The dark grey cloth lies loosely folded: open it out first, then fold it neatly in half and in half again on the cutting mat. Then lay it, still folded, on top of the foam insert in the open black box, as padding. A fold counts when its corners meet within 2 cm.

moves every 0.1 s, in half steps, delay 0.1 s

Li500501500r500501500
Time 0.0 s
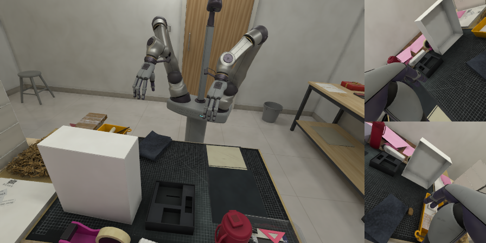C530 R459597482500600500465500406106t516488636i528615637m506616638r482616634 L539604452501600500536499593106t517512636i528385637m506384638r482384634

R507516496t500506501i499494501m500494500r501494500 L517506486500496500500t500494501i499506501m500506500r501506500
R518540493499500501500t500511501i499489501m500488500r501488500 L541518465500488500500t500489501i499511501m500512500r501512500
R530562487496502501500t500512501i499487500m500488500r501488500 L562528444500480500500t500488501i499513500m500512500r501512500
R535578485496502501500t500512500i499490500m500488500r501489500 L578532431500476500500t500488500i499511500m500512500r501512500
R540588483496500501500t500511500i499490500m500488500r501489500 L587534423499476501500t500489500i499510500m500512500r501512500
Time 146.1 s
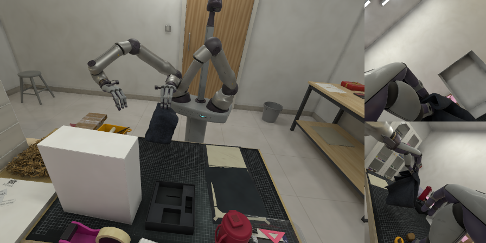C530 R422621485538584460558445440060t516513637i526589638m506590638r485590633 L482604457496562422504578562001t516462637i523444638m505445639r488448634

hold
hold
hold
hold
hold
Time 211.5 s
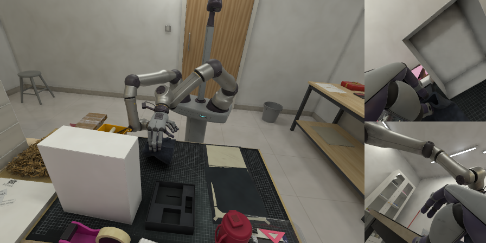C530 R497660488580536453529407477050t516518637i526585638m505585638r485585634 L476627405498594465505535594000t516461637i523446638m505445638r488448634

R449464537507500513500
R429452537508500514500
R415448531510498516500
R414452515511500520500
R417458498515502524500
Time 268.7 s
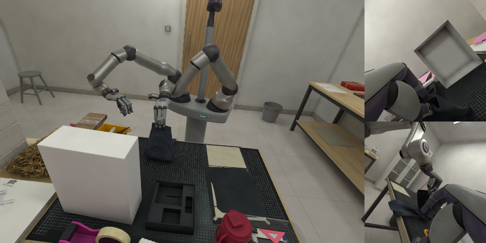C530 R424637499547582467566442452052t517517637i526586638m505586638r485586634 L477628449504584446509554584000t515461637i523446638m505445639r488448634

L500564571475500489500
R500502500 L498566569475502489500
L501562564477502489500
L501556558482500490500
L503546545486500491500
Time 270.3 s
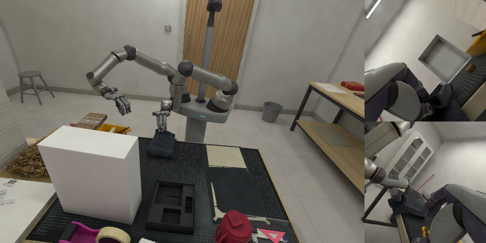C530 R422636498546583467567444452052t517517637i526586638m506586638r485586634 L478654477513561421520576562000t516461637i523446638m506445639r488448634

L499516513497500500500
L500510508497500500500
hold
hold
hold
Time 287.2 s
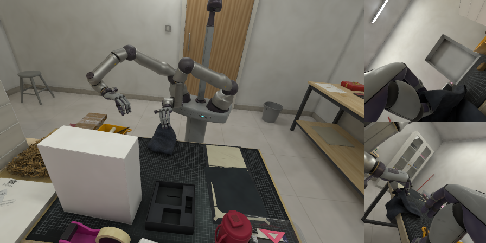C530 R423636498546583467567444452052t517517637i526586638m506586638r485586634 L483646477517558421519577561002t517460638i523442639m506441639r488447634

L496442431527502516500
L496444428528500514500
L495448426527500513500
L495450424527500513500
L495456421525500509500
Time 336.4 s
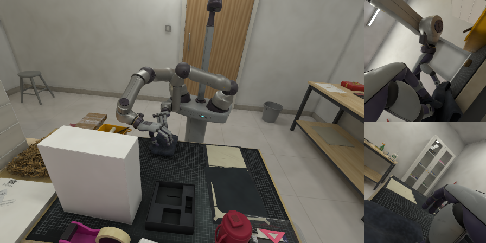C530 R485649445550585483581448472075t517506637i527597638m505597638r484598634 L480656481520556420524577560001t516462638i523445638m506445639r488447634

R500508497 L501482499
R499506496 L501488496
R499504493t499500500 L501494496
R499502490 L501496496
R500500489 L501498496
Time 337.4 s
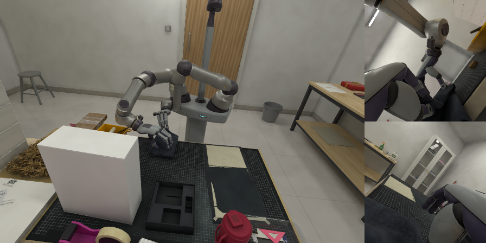C530 R485650442549585483581448472075t516506636i527597638m505597638r484598634 L480652480520556420524577560001t516462638i523445638m506445639r488447634

hold
R490472504
R477444514
R457436531 L499500501501500501500
R439444546t501500500 L500496500
R426462556 L501488499500502497500
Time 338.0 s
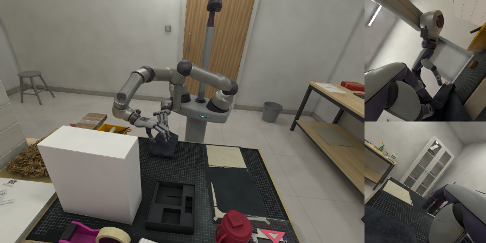C530 R480641445549585483581448472075t516505636i527597638m505597638r484598634 L480652480519557420524577560001t516462638i523445638m505445639r488447634

R422478561 L501482496501504493500
R421488562 L501476493503506489500
R421492565 L501472490503508489500
R422494563 L501474487501510487500
R422496566500502500500 L501474482501510487500
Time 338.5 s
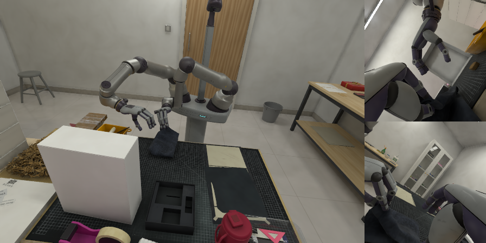C530 R458634462550585483580448472075t517505637i527597638m506597638r484598634 L481647478520557420531574560001t516462638i523445638m505445639r488447634

R426502570500510500500 L501476479503508489500
R428504575500518497500 L501478479503508489500
R432506576499522496500 L503482480503506492500
R433508578499520496500 L504486482503504494500
R436508572500518497500 L503492489
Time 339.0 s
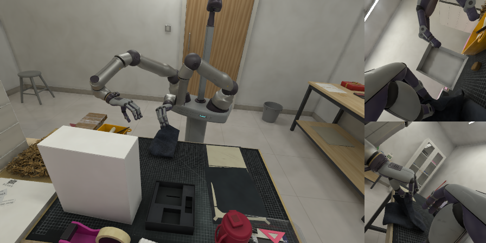C530 R438635481549584476575446463075t517505637i527597638m505597638r484598634 L481640473520557420544568559001t516462638i523445638m505445639r488447634

R443506565500518497500
R453506555499516499500
R463504545500512500500
R479502524501506499500
R493500507 L500500500499500499500
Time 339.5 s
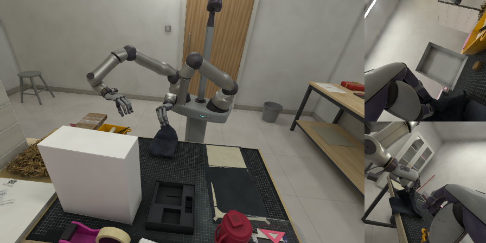C530 R423636497546583467568444452075t517505637i527597638m506597638r484598634 L481639471520557420545567559001t517462638i523444638m506445639r488447634

R500502500
hold
L499498499
L494486491504502501500
L492472483507504501500
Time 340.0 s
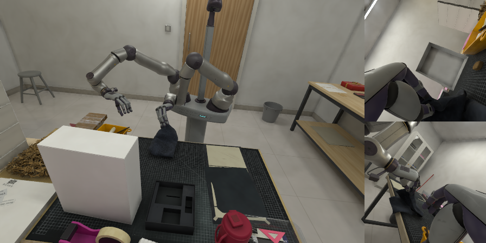C530 R422637498546582467567443452075t517505637i527597638m505597638r484598634 L481639471520557420546567559001t517462638i523444638m506445639r488447634

L492462475508504503500
L489460472511506503500
L487460467511506503500
L489460466511506503500
L490464465513506501500
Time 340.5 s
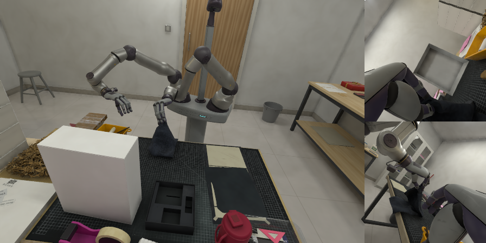C530 R422637498546582467567443452075t517505637i527597638m505597638r484598634 L478629464515564425547562563001t517462638i523445638m506445639r488447634

L489468466513506501500
L490476467511504503500
L493480473508504503500
L499488484
L500496494
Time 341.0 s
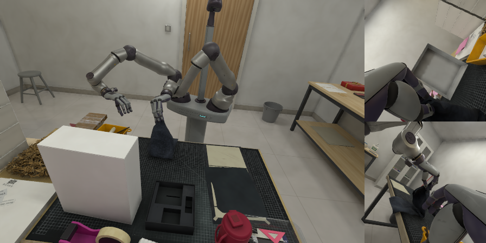C530 R422636498546582467567443452075t517505637i527597638m506597638r484598634 L475622455511572431548557567001t517462638i523445638m505446639r488447634

hold
hold
hold
L504508513497498500500
L507516524493496499500
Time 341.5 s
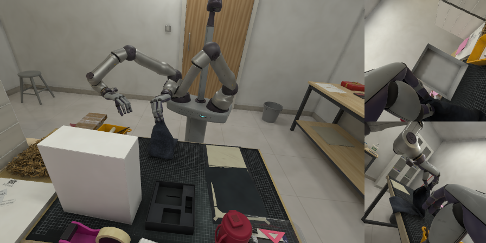C530 R422636498546582467567443452075t517505637i527597638m505597638r484598634 L476622455511572431548557567001t517462638i523445638m505446639r488447634

L508524531490496496500
L511534537489494497500
L511544542487494499500
L511548542487494499500
L513550541487492499500
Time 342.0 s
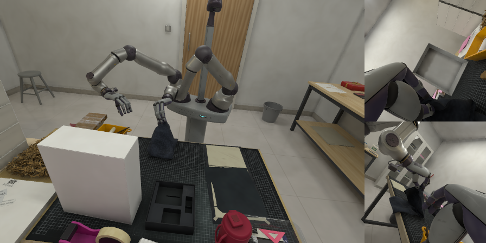C530 R422637498546582467567443452075t517505637i527597638m505597638r484598634 L478631465515564425546563563001t516462638i523445638m506445639r488447634

L511554540487492499500
L507556535489490503500
L504552533491490508500
L503546528494490508500
L501542521497490508500
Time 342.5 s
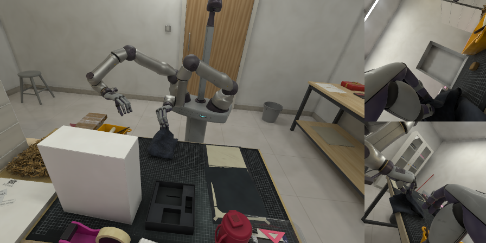C530 R422636498546582467567443452075t517505637i527597638m505597638r484598634 L481645475519557420539570559001t516462638i523445638m505445639r488447634

L499536516497492508500
L499528513497494508500
L499516507
hold
hold
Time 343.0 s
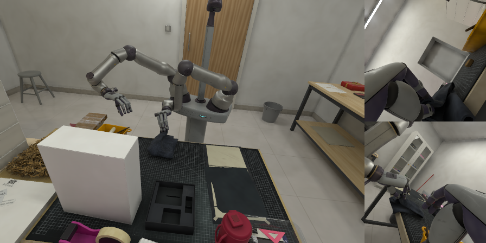C530 R422636498546582467567443452075t517505637i527597638m505597638r484598634 L481652478520556420531574560001t516462638i523445638m506445639r488447634

hold
L503482492503506492500
L507462482504512484500
L513448473507516482500
L516442465510518482500
L520442455511516483500
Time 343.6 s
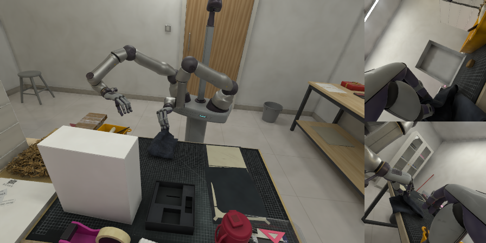C530 R422637498546582467567443452075t517505637i527597638m505597638r484598634 L482645475519557420542568559001t516462638i523445638m506445639r488447634

L523448449510514484500
L523456452510514487500
L521464456509512492500
L519474465506508494500
L513486476506504497500
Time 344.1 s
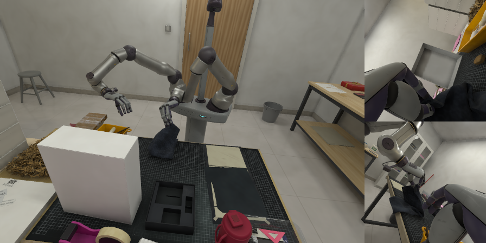C530 R422636498546582467567443452075t517505637i527597638m505597638r484598634 L488632462517562423559556558001t517462638i523445638m506445639r488447634

L506494489504502499500
hold
hold
hold
hold
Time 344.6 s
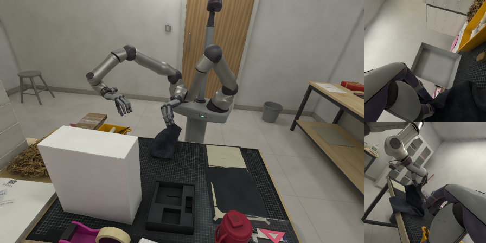C530 R422636498546582467567443452075t517505637i527597638m505597638r484598634 L490630459516564425561553559001t517462638i523445638m506445639r488447634

hold
hold
hold
hold
L499510510497498500500
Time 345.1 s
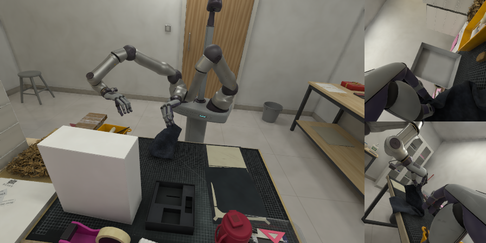C530 R422636498546582467567443452075t517505637i527597638m505597638r484598634 L490630459516564425561554559001t517462638i523445638m506445639r488447634

L497522520494498503500
L494530528491494506500
L491534534491490508500
L489538537491488508500
L487540535490488510500
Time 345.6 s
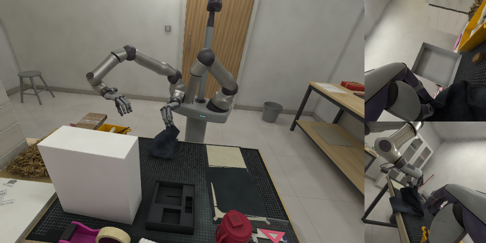C530 R422637498546582467567443452075t517505637i527597638m505597638r484598634 L488636465517561422556559558001t517462638i523445638m505445639r488447634

L486540534490488513500
L486538531493488513500
L484538530493488513500
L484538527494488514500
L487534521497490514500
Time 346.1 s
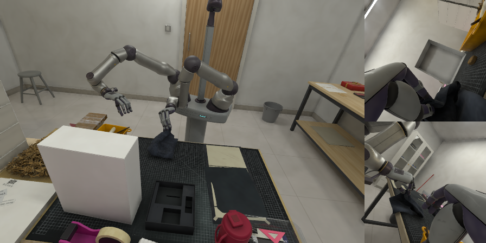C530 R422636498546582467567443452075t517505637i527597638m506597638r484598634 L485647474519557420542569559001t516462638i523445638m505445639r488447634

L489528517497492511500
L494518511499494507500
hold
hold
hold
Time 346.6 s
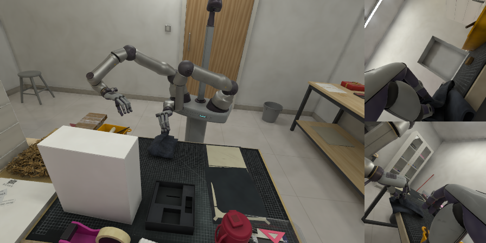C530 R422636498546582467567443452075t517505637i527597638m505597638r484598634 L483653478520556420532574560001t516462638i523445638m506445639r488447634

L499478490503506492500
L496454479504512484500
L494438466509514483500
L492428458513514487500
L490422448514514492500
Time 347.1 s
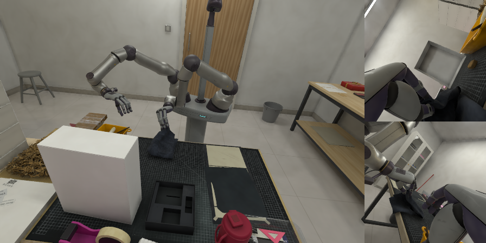C530 R422636498546582467567443452075t517505637i527597638m506597638r484598634 L481642472519558421544567560001t516462638i523445638m505445639r488447634

L487420439517516494500
L489420429518516496500
L493426428518516496500
L499432428517514497500
L507442431514510500500
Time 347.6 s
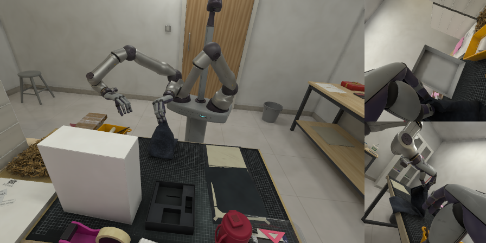C530 R422636498546582467567443452075t517505637i527597638m505597638r484598634 L479622454512570429556554563001t517462638i523445638m506446639r488447634

L526456444510508499500
L543470461507508496500
L550486479506508494500
L548498495503508494500
L538508507499504496500
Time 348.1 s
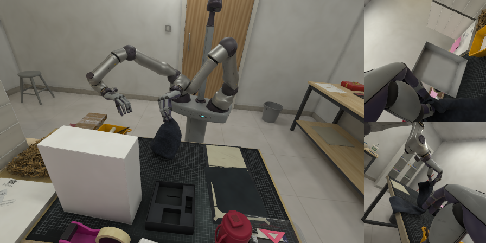C530 R422636498546582467567443452075t517505637i527597638m505597638r484598634 L488613444510575434563547562001t517462638i523445638m506446639r488447634

L525520517496500499500
L514532528492496500500
L507540538487494499500
L500544542489494497500
L498542538492494497500
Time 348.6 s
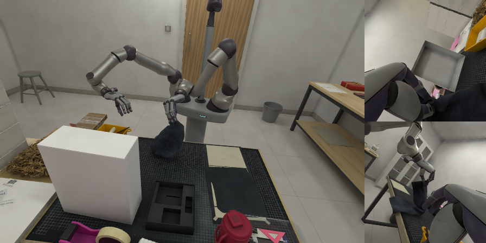C530 R422637498546582467567443452075t517505637i527597638m506597638r484598634 L493621451512570429563550560001t517462638i523445638m506446639r488447634

L499526524493496499500
hold
hold
L500500500501500499500
hold
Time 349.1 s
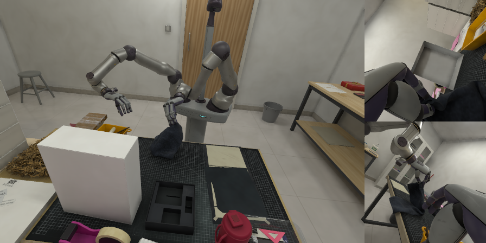C530 R422636498546582467567443452075t517505637i527597638m505597638r484598634 L493625455514567427562552559001t517462638i523445638m506446639r488447634

hold
hold
hold
hold
hold
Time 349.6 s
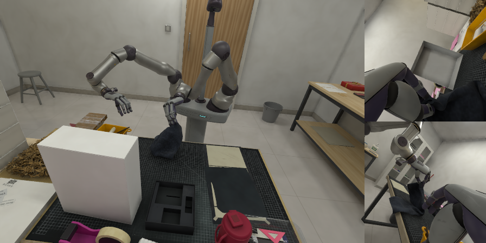C530 R422636498546582467567443452075t517505637i527597638m505597638r484598634 L493625455514567427562551559001t517462638i523445638m506446639r488447634

hold
hold
hold
hold
hold
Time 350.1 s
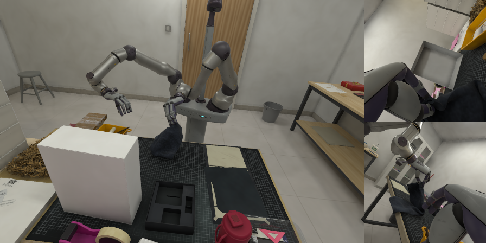C530 R422636498546582467567443452075t517505637i527597638m505597638r484598634 L493625455514567427562551559001t517462638i523445638m505446639r488447634

hold
hold
L499516516496498499500
L496532530492496500500
L487540535492496503500
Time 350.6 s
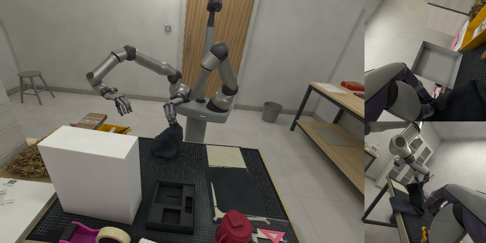C530 R422637498546582467567443452075t517505637i527597638m505597638r484598634 L493627457515565426562552559001t517462638i523445638m506446639r488447634

L483542537492494503500
L480542537491492506500
L482538532493490507500
L484536532491488508500
L484532532490488510500
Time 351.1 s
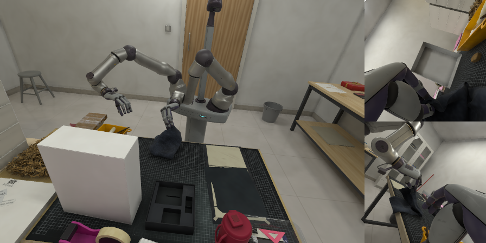C530 R422636498546582467567443452075t517505637i527597638m506597638r484598634 L488638466517560422554560559001t517462638i523445638m505445639r488447634

L486534531490488510500
L487536527491488511500
L491524517
L497508506499498501500
hold
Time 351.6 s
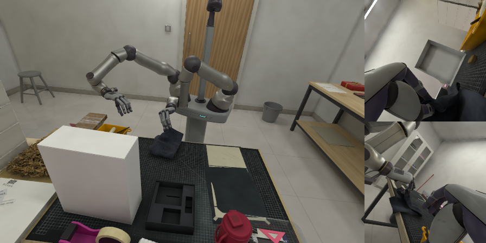C530 R422636498546582467567443452075t517505637i527597638m506597638r484598634 L486646473520556420544568559001t516462638i523445638m505445639r488447634

hold
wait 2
L491512511499494507500
L483526520497490514500
L476532521497490514500
L479532518497492511500
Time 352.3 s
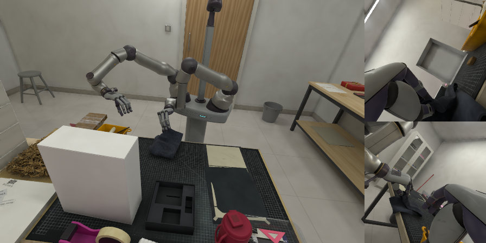C530 R422636498546582467567443452075t517505637i527597638m505597638r484598634 L483649476520557420537571560001t516462638i523445638m506445639r488447634

L486520511499496507500
hold
hold
hold
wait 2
L494514506499496504500
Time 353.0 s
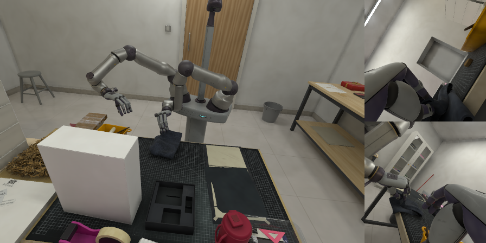C530 R422636498546582467567443452075t517505637i527597638m505597638r484598634 L481653477520557420532573560001t516462638i523445638m505445639r488447634

L490528510497494508500
L487530513497494508500
L490524510497494508500
L493514507
hold
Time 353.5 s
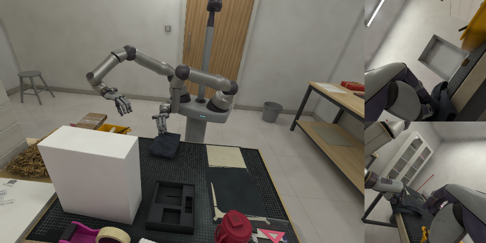C530 R422637498546582467567443452075t517505637i527597638m506597638r484598634 L478659480520556420524577560001t516462638i523445638m505445639r488447634

hold
hold
L496498499t502484495i500506498m500503498r500496501
L492496497501500501500t501504500i502483503m500484501r499483503
L493494499t501526500i503464501m500466501r497465502
L496494499t500535500i504461500m500464500r497463500
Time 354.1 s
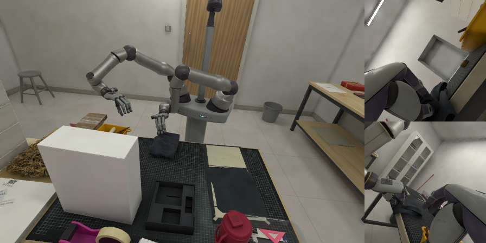C530 R422636498546582467567443452075t517505637i527597638m505597638r484598634 L477658480519557420523577560010t516463637i523436640m505436640r487436636

L499494499t500529499i502476498m500477498r498476498
L499494499i501487497m500485497r499489498
L499496501r499492498
L500496506i500497499
L500498511
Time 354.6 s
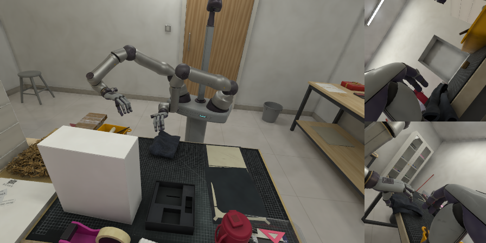C530 R422636498546582467567443452075t517505637i527597638m505597638r484598634 L476657480519557420523576560079t517497637i527401638m506401638r484402634

L499500516r500499500
L499502518
L501502521
L504504521
L506506520
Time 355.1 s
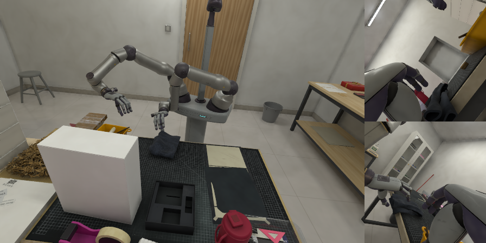C530 R422636498546582467567443452075t517505637i527597638m505597638r484598634 L477657485519557420523577560080t517497637i527401638m505400638r484400634

L507508516
L507512510
L510516504
L513518501
L513516499
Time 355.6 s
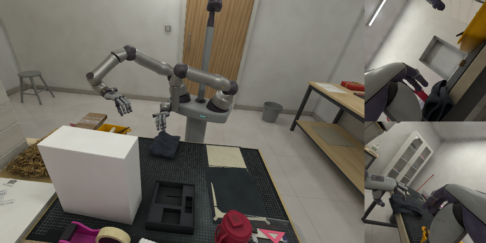C530 R422636498546582467567443452075t517505637i527597638m505597638r484598634 L479660488519557420523577560080t517497637i527401638m506400638r484400634

L511512497
L506506497
L501502499
hold
hold
L516498496501494496500
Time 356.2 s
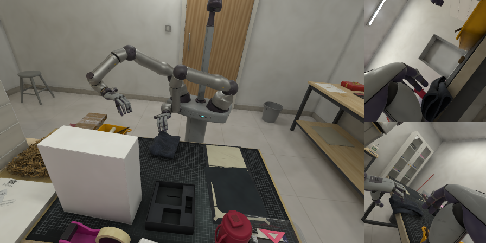C530 R422636498546582467567443452075t517505637i527597638m505597638r484598634 L481663487519557420523577560080t517497637i527401638m505400638r484400634

L530498493501488493500
L533502493500490494500
L527510493
L518516493
L507520496
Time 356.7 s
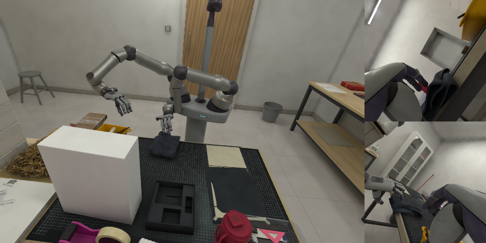C530 R422636498546582467567443452075t517505637i527597638m505597638r484598634 L488664485526556422522575562080t517497637i527401638m506400638r484400634

L500518500
L494516500
L489510500
L486506500
L486502503
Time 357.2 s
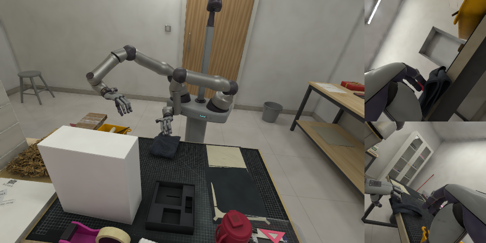C530 R422636498546582467567443452075t517505637i527597638m506597638r484598634 L487668485527556422522575562080t517497637i527401638m506400638r484400634

L486500503
L487500504
L489500503
hold
hold
